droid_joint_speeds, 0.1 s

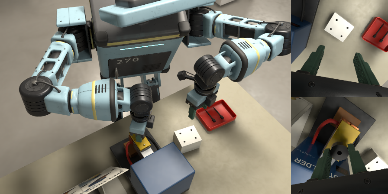R joints 123 25 -92 107 -82 89 -162, 439 -63 185, 0 0 -100, -90 43 0, 33. L joints 136 39 -96 115 -71 91 -74, 421 149 250, 0 0 -100, -51 86 0, 58. Torso joints 429. Base. Camera 966 -173 1091, -60 14 -79, 21 98 2

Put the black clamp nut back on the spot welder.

[-0.04, 0.00, -0.02, 0.01, -0.04, -0.03, 0.01, 0.78, 0.00, 0.00, 0.00, 0.00, 0.00, 0.00, 0.00, 0.47, 0.000, 0.000, 0.000, 0.00]
